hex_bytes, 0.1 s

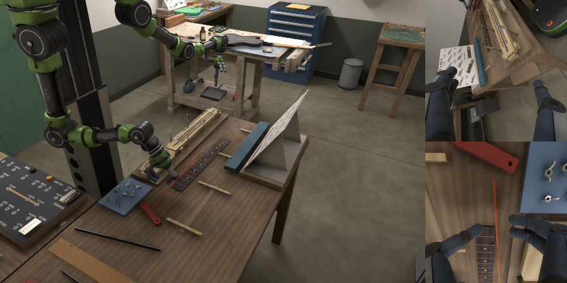R -191 854 930, 0 100 0, -92 0 38, 39, tips 0 -29 130, 12 27 131, -12 27 131. L 56 739 1747, 7 52 -85, -27 83 49, 126, tips 0 75 145, 12 -74 147, -12 -74 147. Base. Camera 1787, 1 57 82, 100 -2 0

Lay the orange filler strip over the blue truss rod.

800800800800800800D378008488068007BC80B8007BB807800800800800800800000800800800800800800800800800800800800
